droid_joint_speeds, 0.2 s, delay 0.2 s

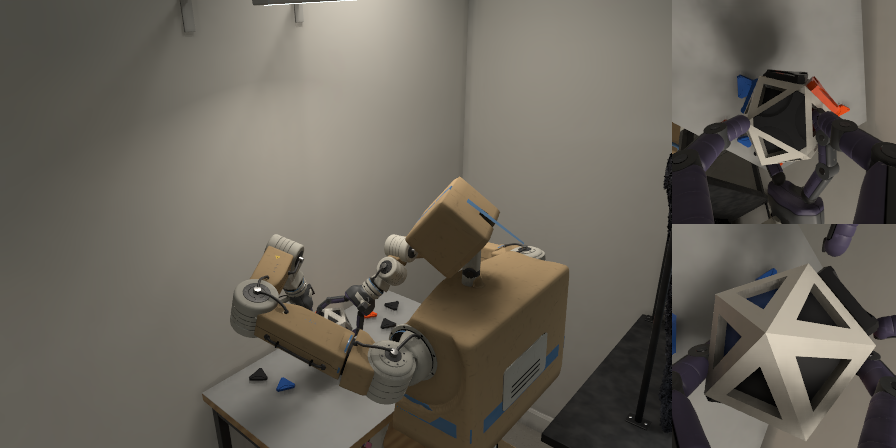R joints 82 19 -74 111 -62 -31 131, 446 32 165, 47 60 -65, 61 32 73, 87, tips 0 -53 145, 0 50 146. L joints 112 27 -92 93 -67 21 -43, 450 92 217, 13 -45 -89, 87 -38 32, 57, tips 0 37 146, 0 -37 146. Torso joints 467. Base. Camera -529 935 1020, 67 -64 -38, -71 -70 -5

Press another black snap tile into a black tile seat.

[0.00, 0.00, 0.00, 0.00, 0.00, 0.00, 0.00, 0.43, 0.000, 0.000, 0.000, 0.000, 0.000, 0.000, 0.01, 0.00, 0.00, -0.01, -0.01, 0.01, -0.01, 0.54, 0.000, 0.000, 0.000, 0.000, 0.000, 0.000, 0.000, 0.000, 0.000, 0.00]
